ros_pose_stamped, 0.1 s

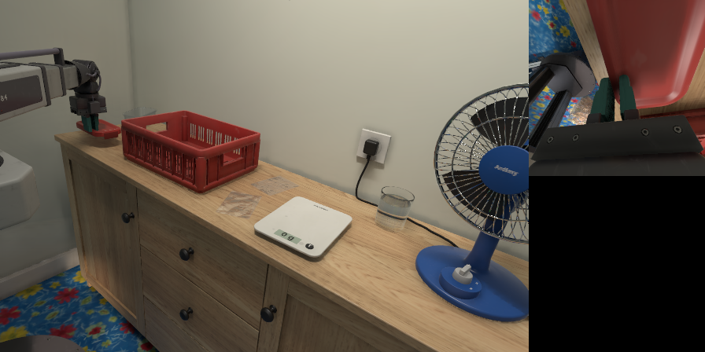R 497 291 71, 0 0 -100, 100 -10 0, 11. Base. Camera -119 -761 427, 79 45 -40, 53 -84 10
pose: {position: {x: 0.4975, y: 0.2909, z: 0.0706}, orientation: {x: 0.742, y: 0.671, z: -0.001, w: 0.001}}
gripper: {position: 0.0111}
base: {forward: 0.0000, left: 0.0000, turn_left: 0.000}

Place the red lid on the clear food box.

pose: {position: {x: 0.4975, y: 0.2909, z: 0.0991}, orientation: {x: 0.742, y: 0.671, z: -0.001, w: 0.000}}
gripper: {position: 0.0066}
base: {forward: 0.0001, left: 0.0000, turn_left: 0.000}
